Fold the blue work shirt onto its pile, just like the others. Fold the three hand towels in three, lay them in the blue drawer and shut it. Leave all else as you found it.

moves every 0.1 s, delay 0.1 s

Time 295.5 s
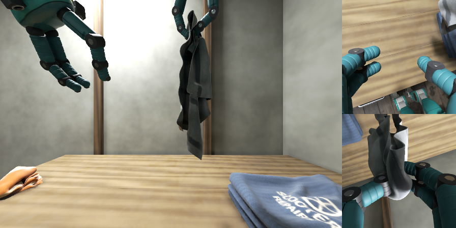C500 R513451319493591542404482523000t500495641i512509645m488508645e579428267 L461483305534581547592483464048t500533645i512468647m488468647e376445243 E500500

L508503496510511492500m500500499
L508503496511511492500m500499500
L508503497511510492500m500500501
L508503497511510492500m500500501
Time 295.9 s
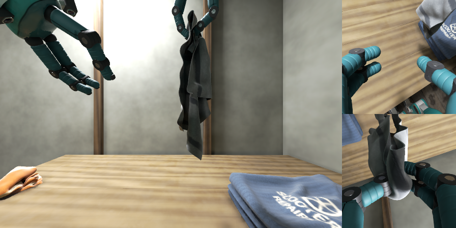C500 R513451319493591542404482523000t500495641i512509645m488508645e579428267 L465484303551568553582480447047t500533645i512468647m488468646e371450236 E500500

L508504497511511492500m500501500
L508504497511511492500
L508503498511511492500t500499500i500501500m500502499
L508503497511510492500m500501500
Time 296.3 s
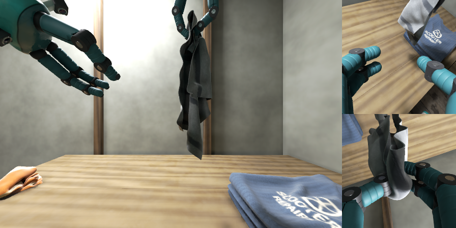C500 R513451319493591542404482523000t500495641i512509645m488508645e579428267 L469485302567552553570481431047t500533645i512468647m488469647e367453231 E500500

L508504497511510492500
L508504497511511492500m500499500
L508503497511511492500m500500499
L507503498509509493500m500500499
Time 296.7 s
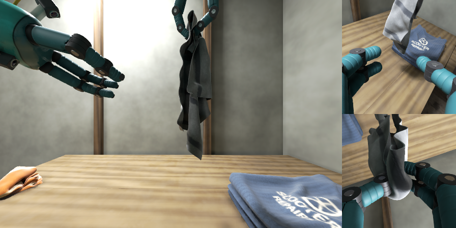C500 R513451319493591542404482523000t500495641i512509645m488508645e579428267 L472486301579536550557485420045t500532645i512469647m488470647e365457229 E500500

L506503499508507495500m500501500
L506502499508507496500m500500501
L507502499508508495500
L507503498509508494500
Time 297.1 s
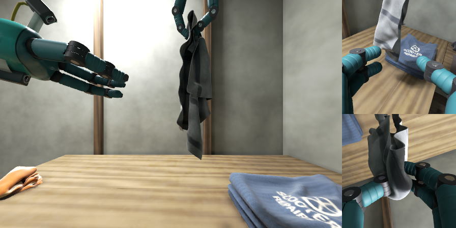C500 R513451319493591542404482523000t500495641i512509645m488508645e579428267 L476486300588522542545492411045t500532645i512469647m488470647e364465231 E500500

L506503499509507494500t500499500i500501500
L505502499507506495500
L503501499504505496500
L501501499502502498500
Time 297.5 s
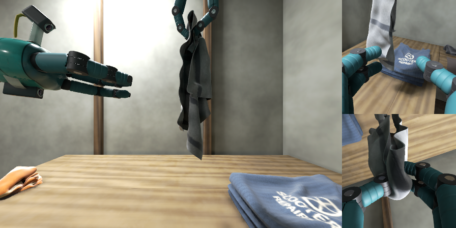C500 R513451319493591542404482523000t500495641i512509645m488508645e579428267 L478487299593510535535499406044t500531645i512470647m488470647e363484234 E500500

hold
hold
hold
L509499501500498500500t500498500i500501500m500502500
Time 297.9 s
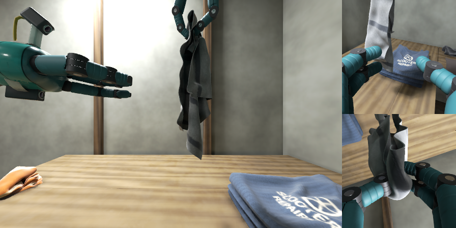C500 R513451319493591542404482523000t500495641i512509645m488508645e579428267 L478487299594509534534500406044t500531645i512470647m488470647e364488234 E500500

L518498502500496500500t500493499i500506499m500506499
L520497502500495500500t500495500i500505500m500505500
L517497503500495500500t500494499i500505499m500506499
L514497503500495500500t500484495i500513497m500513497
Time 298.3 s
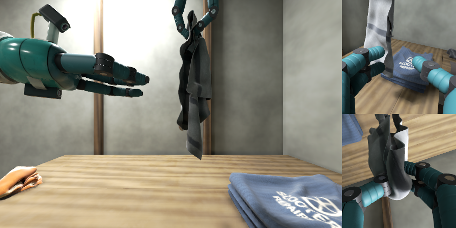C500 R513451319493591542404482523000t500495641i512509645m488508645e579428267 L485486300591508540540500408035t500526645i512474646m488474647e366478240 E500500

L513498503500495500500t500496499i500503499m500503499e513469515
L517498504500494501500t500502501i500498501m500499501e516475519
L525497506499492501500t500502502i500499501m500500501
L530496508499489501500t500501502i500499501m500500501
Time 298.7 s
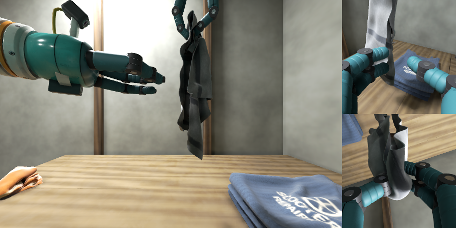C500 R513451319493591542404482523000t500495641i512509645m488508645e579428266 L493485302588508547548500412026t500521644i512478646m488479646e372463247 E500500

L530496510500485501500t500497500i500503500m500503500
L526496509500484501500t500490497i500508498m500508498
L518497507500488500500t500499500i500500501m500501500
L511498504500492500500t500494498i500504499m500504499
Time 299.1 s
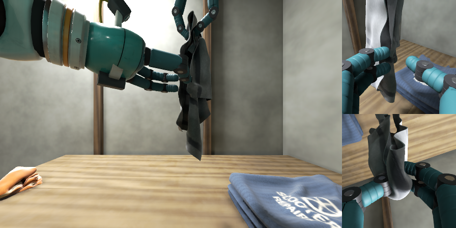C500 R513451319493591541404482523000t500495641i512509645m488508645e578428266 L504483306576509564564500423016t500515644i512482645m488483645e388452262 E500500

L504499502t500505502i500498501m500497501
hold
Lt500505502
Li500499501
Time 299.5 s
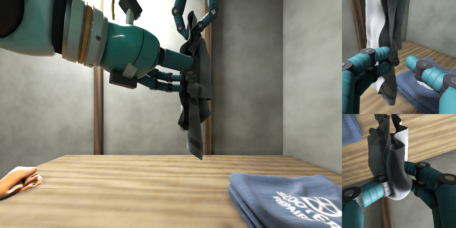C500 R513451319493591542404482523000t500495641i512509645m488508645e579428266 L506483307573509568568500427020t500518645i512481646m488482646e394450266 E500500

hold
hold
hold
hold
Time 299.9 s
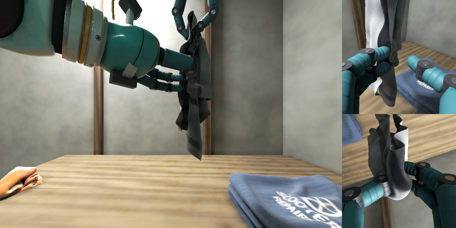C500 R513451319493591542404482523000t500495641i512509645m488508645e579428266 L506483307573509568568500427022t500520646i512481647m488481646e394450266 E500500

hold
hold
hold
hold
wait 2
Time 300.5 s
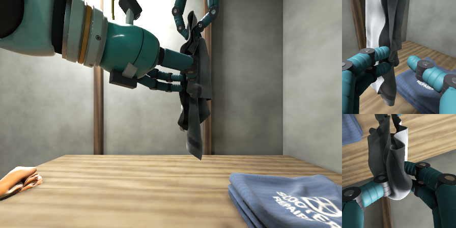C500 R513451319493591542404482523000t500495641i512509645m488508645e579428266 L506483307573509568568500427022t500520646i512481647m488481646e394450266 E500500

hold
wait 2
L502500502
L504500505
L507500507
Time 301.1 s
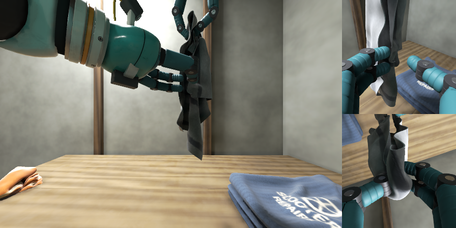C500 R513451319493591542404482523000t500495641i512509645m488508645e579428266 L506483307573509568568500427022t500520646i512481647m488481646e394450267 E500500

L508501508500500499500
L508501509
L509502509
L509501509
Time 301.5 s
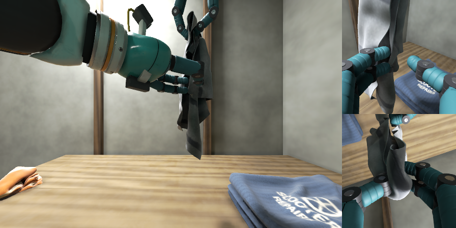C500 R513451319493591542404482523000t500495641i512509645m488508645e579428266 L510483311573508568568499427022t500520646i512481647m488481646e397451269 E500500

L509501508
L507500506
L505500504
L502500502
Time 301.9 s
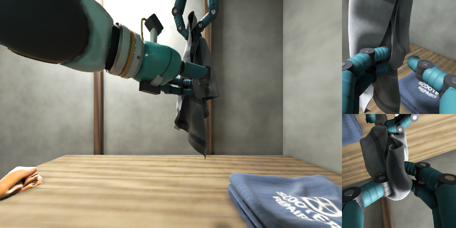C500 R513451319493591542404482523000t500495641i512509645m488508645e579428266 L514484314573509568568499427022t500520646i512481647m488481646e401451272 E500500

hold
hold
hold
hold
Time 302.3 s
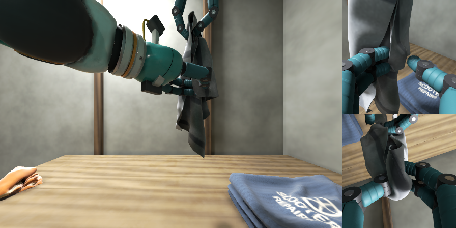C500 R513451319493591542404482523000t500495641i512509645m488508645e579428266 L514484315573509568568499427022t500520646i512481647m488481646e402451272 E500500

hold
hold
hold
hold
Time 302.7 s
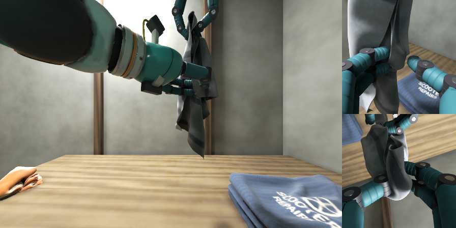C500 R513451319493591542404482523000t500495641i512509645m488508645e579428266 L514484315573509568568499427022t500520646i512481647m488481646e402451272 E500500

hold
hold
hold
hold
hold
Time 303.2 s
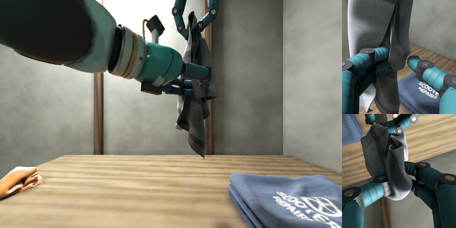C500 R513451319493591542404482523000t500495641i512509645m488508645e579428266 L514484315573509568568499427022t500520646i512481647m488481646e401451272 E500500

hold
L497500499
L493500498501500500500
L493501500
L495501503500500501500
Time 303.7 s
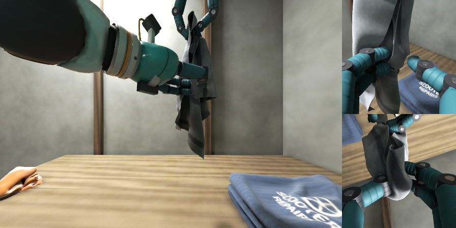C500 R513451319493591542404482523000t500495641i512509645m488508645e579428266 L512484314573508568568500427022t500520646i512481647m488481646e400452271 E500500

L499501507
L503500508
L505501507
L505500504
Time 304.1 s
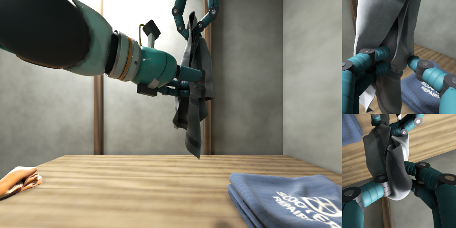C500 R513451319493591542404482523000t500495641i512509645m488508645e579428266 L512484317573509568568501427022t500520646i512481647m488481646e400452271 E500500

L503500501
hold
hold
hold
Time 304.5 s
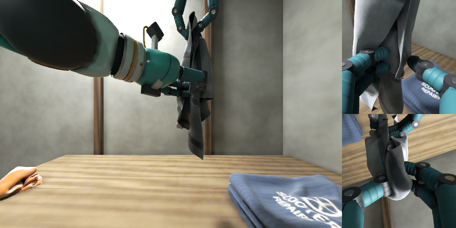C500 R513451319493591542404482523000t500495641i512509645m488508645e579428266 L513484318573509568568501427022t500520646i512481647m488481646e401452272 E500500

hold
hold
hold
hold
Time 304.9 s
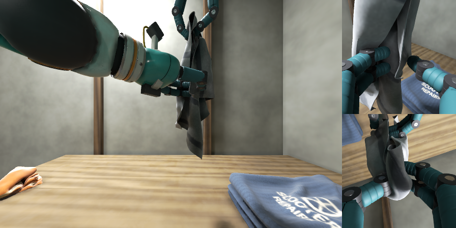C500 R513451319493591542404482523000t500495641i512509645m488508645e579428266 L513484318573509568568501427022t500520646i512481647m488481646e401452272 E500500

hold
hold
hold
L499500500t500497500i500504500m500502501
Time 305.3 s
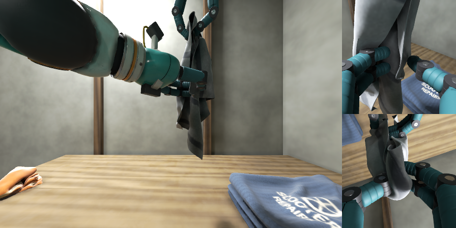C500 R513451319493591542404482523000t500495641i512509645m488508645e579428266 L513484318573509568568501427022t500520646i512481647m488481646e401452272 E500500

L499500499t500496499i500503499m500502500
L498500498t500490497i500508498m500507498
Lt500484494i500512496m500512496
L499500499t500486494i500512496m500511496
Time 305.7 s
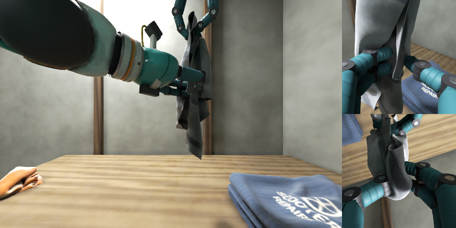C500 R513451319493591542404482523000t500495641i512509645m488508645e579428266 L512484317573509568568500427011t500513644i512486646m488485646e400452272 E500500

Lt500490496i500509497m500509497
Lt500493497i500507498m500507498
hold
Lt500492497i500508497
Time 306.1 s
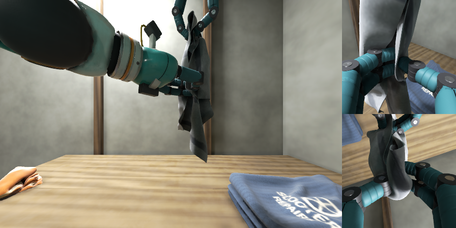C500 R513451319493591542404482523000t500495641i512509645m488508645e579428266 L512484317573509568568501427000t500507642i512491644m488491644e400452272 E500500

hold
Li500508497m500507498
Lt500491496i500509497
hold
